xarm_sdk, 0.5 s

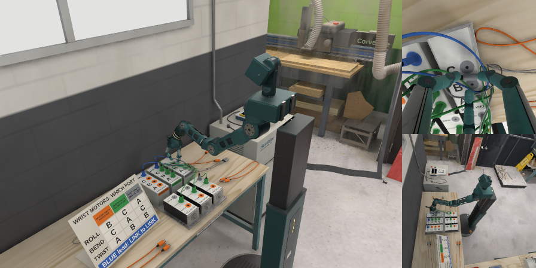R 652 -4 153, 1 0 -100, -73 -69 -1, 37, tips 0 -27 153, 23 13 153, -24 14 152. Base. Camera -559 1183 1252, 56 -67 -48, -78 -63 -2
arm.set_servo_cartesian([652.3, -4.2, 153.4, -179.6, -0.2, -46.7])
arm.set_gripper_position(214)
arm.move_thumb(0.0, -26.8, 152.7)
arm.move_index(23.2, 13.4, 152.8)
arm.move_middle(-23.5, 13.6, 152.5)
base.move(0.0, 0.0, 0.0)

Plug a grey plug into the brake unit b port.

arm.set_servo_cartesian([652.7, -5.7, 142.9, -180.1, 0.1, -50.3])
arm.move_thumb(0.0, -26.2, 152.7)
arm.move_index(23.2, 13.7, 152.8)
arm.move_middle(-23.5, 13.8, 152.4)
base.move(-0.1, 0.0, 0.0)
